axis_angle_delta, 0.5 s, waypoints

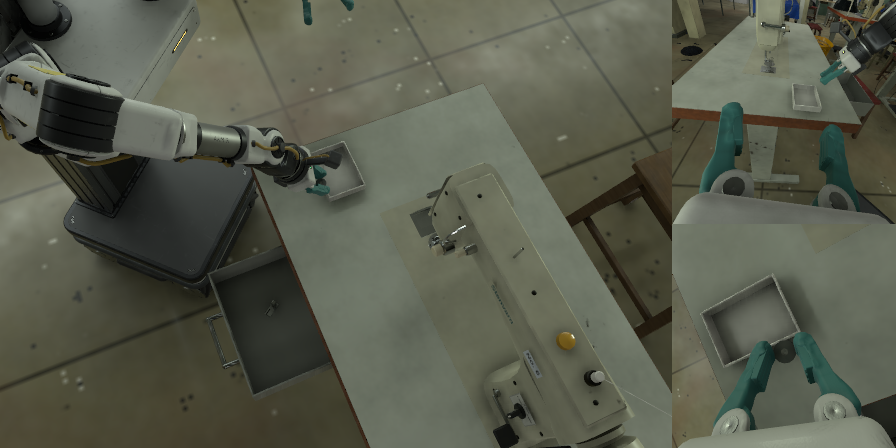R 506 -44 827, 45 30 -84, 54 -84 -1, 19. L 395 263 927, 68 -70 -22, -73 -67 -13, 72. Camera 672 -521 1850, -9 37 -93, 93 37 5

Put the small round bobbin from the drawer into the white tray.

right position: 2.3 5.2 -1.8; rotation: 0.00 -0.07 -1.00 9.8; gripper: 1.5
left position: 0.0 0.1 -0.1
